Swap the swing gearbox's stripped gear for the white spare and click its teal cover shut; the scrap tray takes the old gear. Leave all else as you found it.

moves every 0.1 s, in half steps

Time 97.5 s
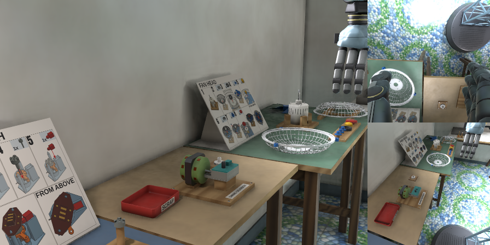C514 R629547560500600500445500417152t500408676i530590678m500590678r470590678e634370518

hold
Ri500503499r500503499
Ri500513494r500513494
Ri500520490r500520490
Ri500527483r500527483
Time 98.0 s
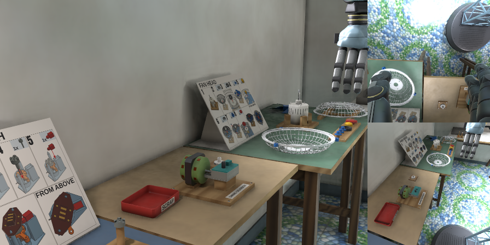C514 R629547560500600500445500417152t500408676i530606671m500590678r470606671e634370518

Ri500521485r500521485
Ri500514489r500514489
Ri500507494r500507494
hold
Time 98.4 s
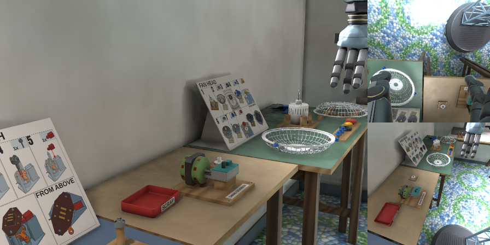C514 R629547560500600500445500417152t500407676i530624658m500590678r470624658e634370518

hold
R475508494500492500500t500504500m500497500
R441520486500480500500t500507500m500493500
R413526479500474500500t500510500m500490500
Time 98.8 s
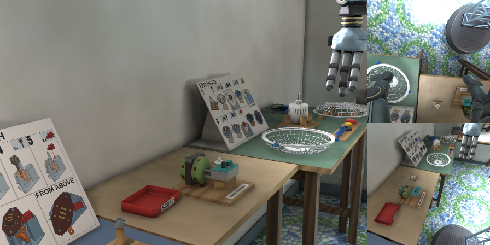C514 R621550558500600500453500412148t500413676i530625657m500584679r470625657e630371520

R405526477500470500500t500510499m500490499
R407526476500470500500t500510499m500490499
R410526476500470500500t500508500m500490500
R408526477500470500500t500506500m500490500
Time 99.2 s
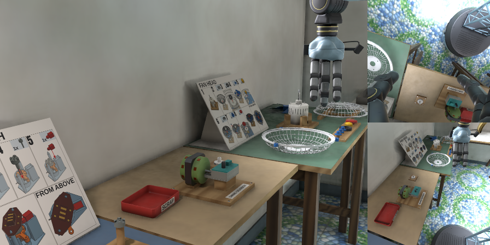C514 R602555554500600500473500404124t500424676i530625657m500571678r470625657e613373528

R410526476500470500500t500506500m500489500
R411526475500472500500t500507500m500489500
R411526475500472500500t500508500m500489500
R410528476500472500500t500508499m500489500
